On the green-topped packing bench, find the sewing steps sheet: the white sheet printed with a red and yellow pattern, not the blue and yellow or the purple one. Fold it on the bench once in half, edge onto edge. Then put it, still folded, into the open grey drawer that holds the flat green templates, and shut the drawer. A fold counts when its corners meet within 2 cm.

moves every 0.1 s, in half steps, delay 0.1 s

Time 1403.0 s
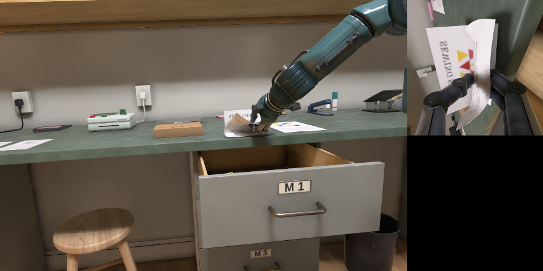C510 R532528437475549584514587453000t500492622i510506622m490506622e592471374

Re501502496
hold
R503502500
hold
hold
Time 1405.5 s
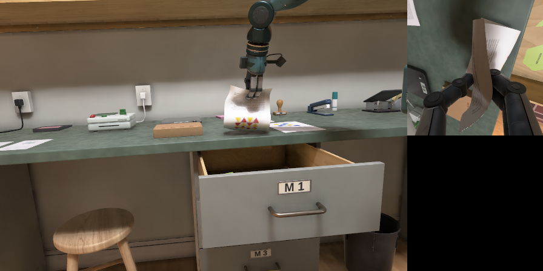C510 R531507447492593537518538409000t500492622i510506622m490506622e584443396

R501476516476504496500
R503480511480504497500
R504486507486502497500
R504492504492502497500
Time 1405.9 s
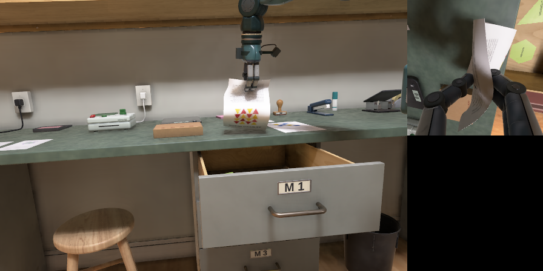C510 R531501450496598518516518403000t500492622i510506622m490506622e578445403

hold
hold
R504500499500500500500
R503500497
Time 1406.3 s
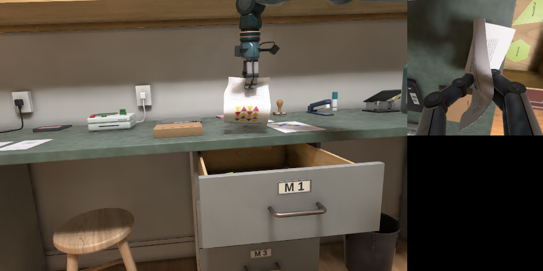C510 R531500451498599514515514402000t500492622i510506622m490506622e576446404

hold
hold
hold
R504502496
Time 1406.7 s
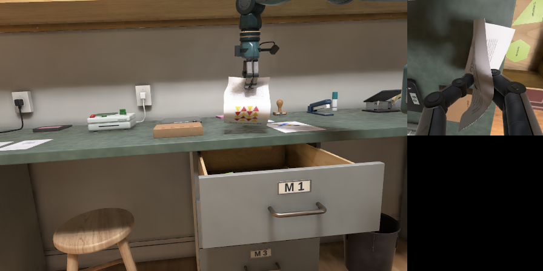C510 R531500451498599514515514402000t500492622i510506622m490506622e575447404

R506502494
hold
hold
hold
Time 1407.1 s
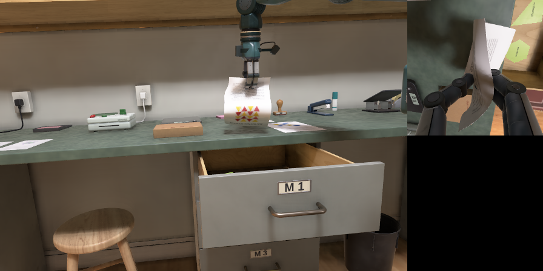C510 R531500451498599514515514402000t500492622i510506622m490506622e576446404

hold
R503500497
hold
R503500497500502500500
R503500497500510503500
R503500497500518503500
R503500497501528504500
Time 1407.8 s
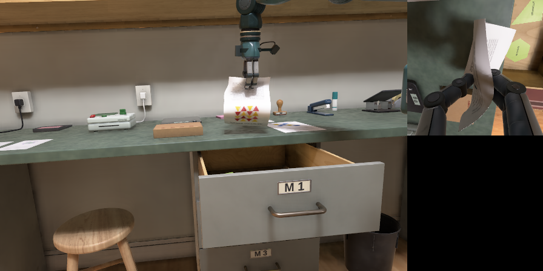C510 R531500451497599514510514402000t500492622i510506622m490506622e576446404

R503500497501538507500
R504500496500548508500
R503500494500554508500
R501500496500556508500e499504499
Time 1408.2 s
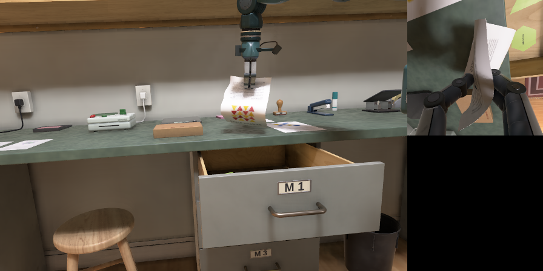C510 R531500451497599515478514404000t500492622i510506622m490506622e576445403

R501500496500558511500
R503500497500558511500
R504500496500556508500
R503502497500556508500
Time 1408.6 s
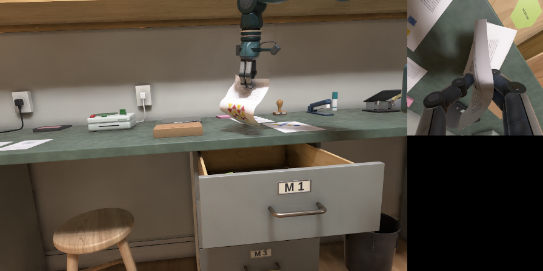C510 R531499451497599516438511422000t500492622i510506622m490506622e577445403

R503502497500558511500
R504500499500558511500
R504500499500556511500
R503502497500556511500
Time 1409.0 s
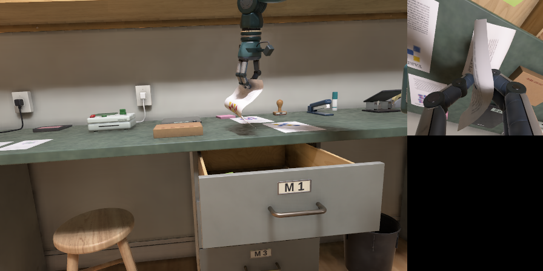C510 R531499451497598518410505457000t500492622i510506622m490506622e577444403

R503502497500556511500
R503502497500556511500
R501502496500556514500
R501502496500556514500e501498499
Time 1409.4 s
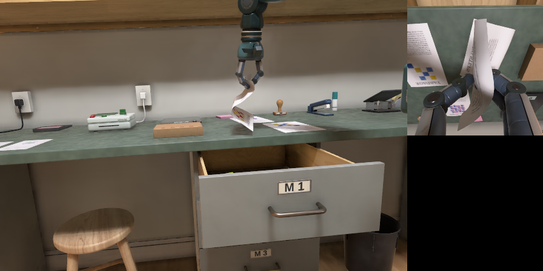C510 R531500451496598519400496498000t500492622i510506622m490506622e578442402

R503502497500556511500
R504502499499556513500
R503504497499556513500
R503504497496556513500
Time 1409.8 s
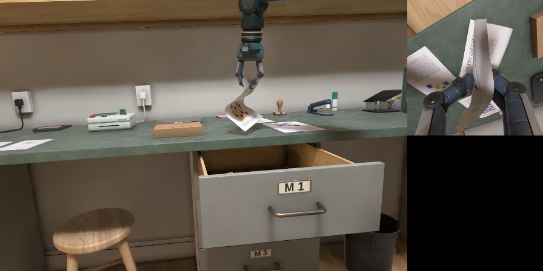C510 R531500451495598520407488536000t500492622i510506622m490506622e578442402

R501504499496556513500
R503506500497558514500
R503506497497556514500e501502501
R503506497496556513500
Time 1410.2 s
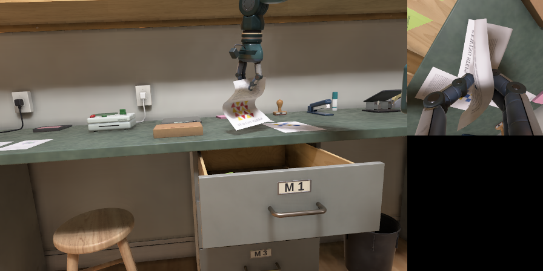C510 R531501451495598520433482572000t500492622i510506622m490506622e578442402

R503506497497552511500
R501506496499540510500
R503502497499526507500
R503500500500512503500
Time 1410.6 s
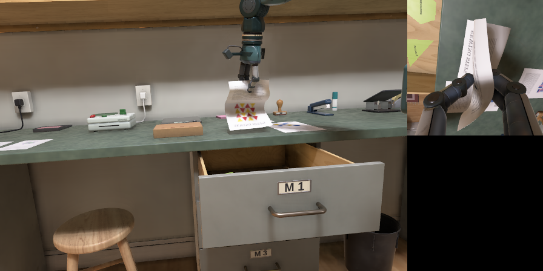C510 R530502451494598520466479592000t500492622i510506622m490506622e578442402

hold
R503502497
hold
hold
hold
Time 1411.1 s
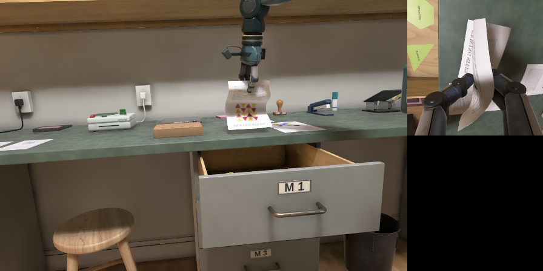C510 R530502451494598520471479593000t500492622i510506622m490506622e578442402

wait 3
R503500489
R504500479
R506500472
R507502465
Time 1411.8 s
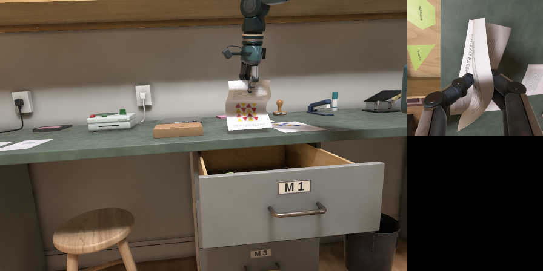C510 R531502449494598520471479593000t500492622i510506622m490506622e579441401

R506504463500498500500
R504510467501498501500
R504522482503498503500
R504530496506500503500
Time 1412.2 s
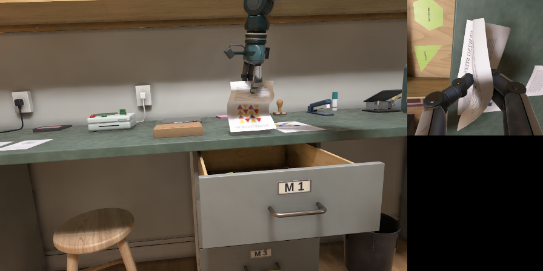C510 R531503442493598521470478593000t500492622i510506622m490506622e582437397

R503534506513504504500
R501534510520506506500e504514493
R501532510523506506500
R501532510524508507500
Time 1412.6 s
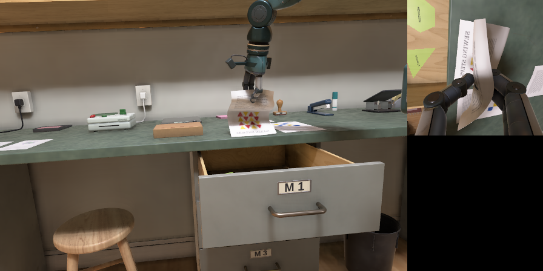C510 R531510443491595530473469591000t500492622i510506622m490506622e583439396

R501532504528508509500
R503530497531508509500
R503530492532508507500
R503530489532508507500
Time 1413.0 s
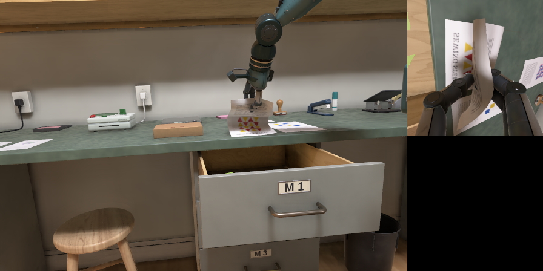C510 R531517445488586550480449584000t500492622i510506622m490505622e584443392

R503530486532508507500
R503532480532508507500
R502532479532506507500
R503530477532506507500
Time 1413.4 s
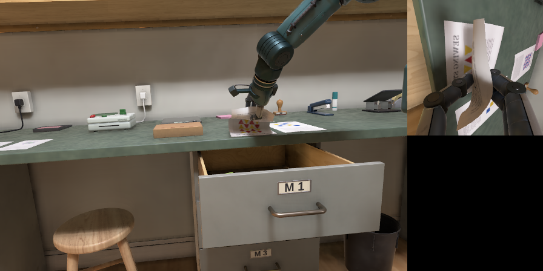C510 R531524441488569572489427568000t500492622i510506622m490505622e583456383

R503528475528508506500
R502528476524508504500
R502526479518506501500
R503520483513506501500
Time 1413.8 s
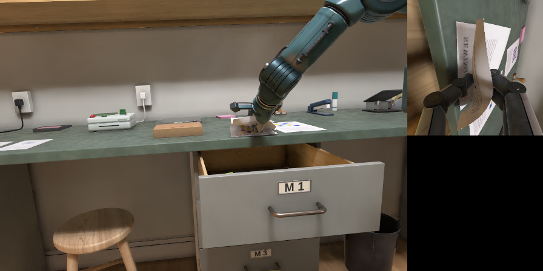C510 R532529437490554584494416553000t500492622i510506622m490505622e581464379

R501514487510504501500
R501508490
R501504496503500500500
hold
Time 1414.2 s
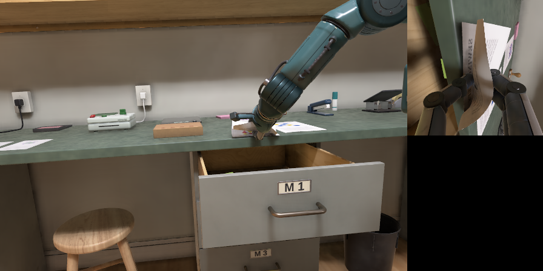C510 R532532435492547588496412547000t500492622i510506622m490505622e579469376

hold
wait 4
R500502500
hold
R501500499
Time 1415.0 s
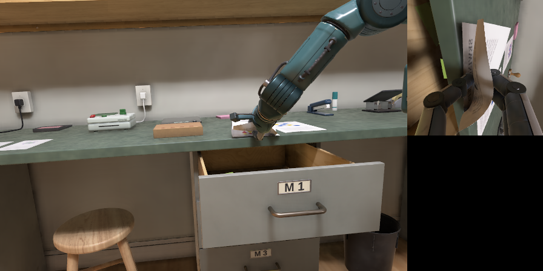C510 R531533435492547588496412547000t500492622i510506622m490505622e579470376

hold
hold
Ri500508502m500508502
Ri500514502m500513502
Ri500517503m500516503
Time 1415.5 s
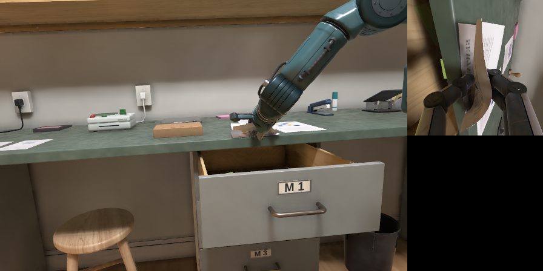C510 R531533435492547588496412547000t500494622i510509622m490508623e579469376

Rt500502499i500517502m500516502
Ri500517501m500516501
Ri500516499m500516499
Ri500516499m500515499
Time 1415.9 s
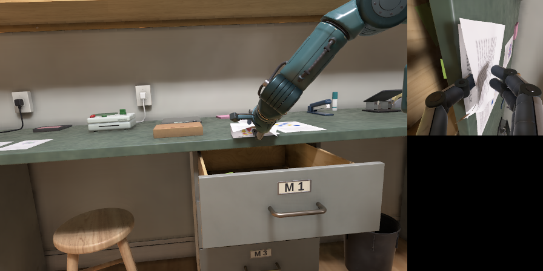C510 R531533435492547588496412547017t500497620i510528625m490527625e579469376

Rm500512499
Ri500506499m500508499
hold
hold
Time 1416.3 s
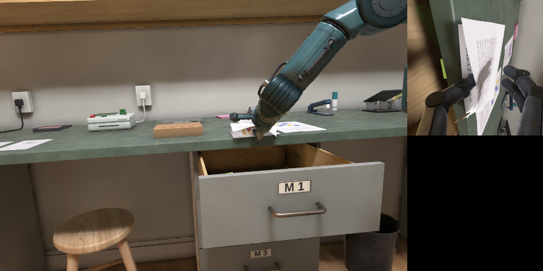C510 R531533435492547588496412547030t500497620i510541624m490540624e579469376

R501502501499502501500i500501500
R501502504496502501500
R501504507493504499500
R501504507493504499500
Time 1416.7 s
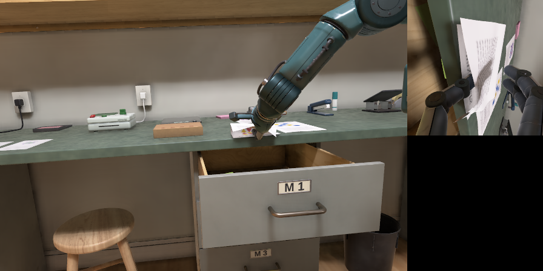C510 R531533436493549587497413549031t500497620i510542623m490542623e579469377

R500504508492504500500
R503502508492504500500
R503504508490504499500
R501506507489506500500
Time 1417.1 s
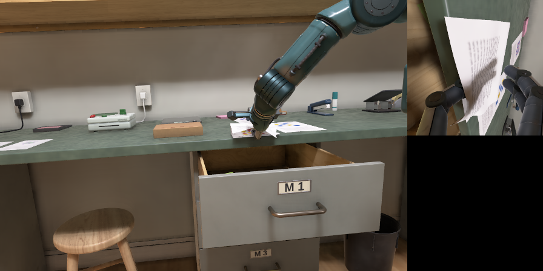C510 R532534438496554584498416554031t500497620i510542623m490542623e578468379

R500506503490506501500
R501506501492504500500
R503504500494502500500
R501502499497502500500
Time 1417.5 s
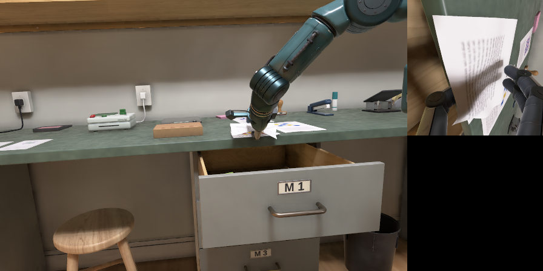C510 R532535439499560580500420560031t500497620i510542623m490542623e576467381

R501502499
hold
hold
hold
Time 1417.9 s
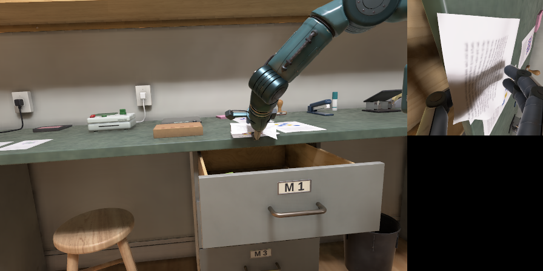C510 R531535439500561579500421561030t500497620i510542623m490542623e576467382

hold
R501502499497498500500
R501504499494498500500
R503504500490498501500
R503502500484498501500
R503502500480500500500
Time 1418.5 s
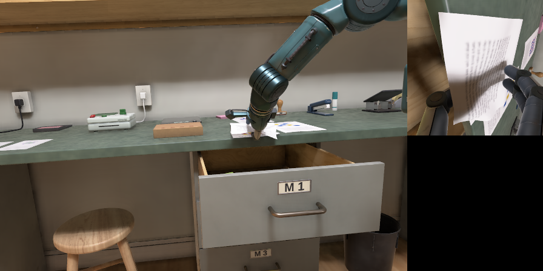C510 R531536439499565576499424565029t500499619i510542623m490542623e577466383

R500502500479500498500
R501500501477500500500
R501500501477500500500
R501500501477500500500
